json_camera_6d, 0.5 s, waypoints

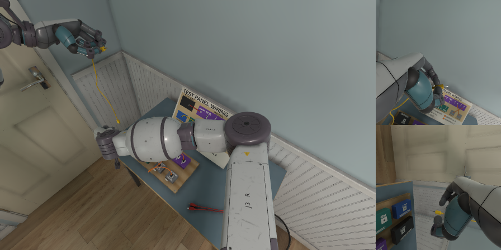R -339 29 831, 18 -20 96, -98 -13 16, 17, tips 24 32 134, 25 85 135, 8 54 93. L -276 -241 560, 82 44 37, -15 78 -61, 0, tips 26 -43 134, 28 -67 136, 9 -56 79. Base. Camera 910, 3 -61 -80
{"right": {"position": [-0.339, 0.029, 0.831], "rotation": [-0.091, 0.972, 0.215, -0.980, -0.126, 0.157], "gripper": 0.017, "thumb": [0.024, 0.032, 0.134], "index": [0.025, 0.085, 0.135], "middle": [0.008, 0.054, 0.093]}, "left": {"position": [-0.276, -0.241, 0.560], "rotation": [0.552, -0.444, -0.706, -0.147, 0.781, -0.607], "gripper": 0.000, "thumb": [0.026, -0.043, 0.134], "index": [0.028, -0.067, 0.136], "middle": [0.009, -0.056, 0.079]}, "base": [0.000, 0.000, 0.000]}

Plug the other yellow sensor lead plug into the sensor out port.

{"right": {"position": [-0.355, 0.015, 0.859], "rotation": [-0.059, 0.963, 0.263, -0.987, -0.096, 0.130], "gripper": 0.017, "thumb": [0.024, 0.032, 0.134], "index": [0.025, 0.085, 0.135], "middle": [0.008, 0.054, 0.093]}, "left": {"position": [-0.276, -0.242, 0.559], "rotation": [0.551, -0.444, -0.707, -0.146, 0.782, -0.605], "gripper": 0.000, "thumb": [0.027, -0.053, 0.130], "index": [0.029, -0.058, 0.131], "middle": [0.009, -0.055, 0.078]}, "base": [0.000, 0.000, 0.000]}
